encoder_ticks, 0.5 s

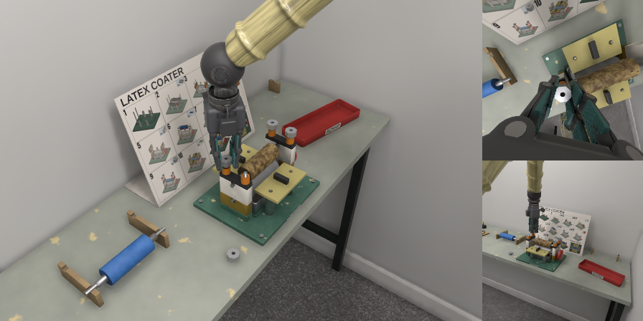R joints 145 18 8 103 -29 -46 73, 746 -299 179, 0 -1 -100, -83 -56 0, 24. Torso joints 605. Base. Camera 432 396 792, 29 -72 -63, -93 -37 0
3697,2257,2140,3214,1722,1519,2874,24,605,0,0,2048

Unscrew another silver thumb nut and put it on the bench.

3658,2398,2283,3214,1514,1425,2283,0,604,0,0,2048
